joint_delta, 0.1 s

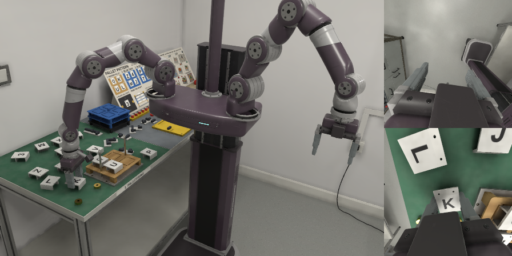R joints 30 52 42 70 0 16 45, 400 -380 26, 0 0 -100, -96 -27 0, 52. L joints 72 20 4 114 0 41 -72, 174 528 323, 0 0 -100, 0 -100 0, 94. Torso joints 845. Base. Camera 1167 547 817, -80 -42 -43, -48 88 4

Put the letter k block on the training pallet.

R499474500517500508501490 B500500500
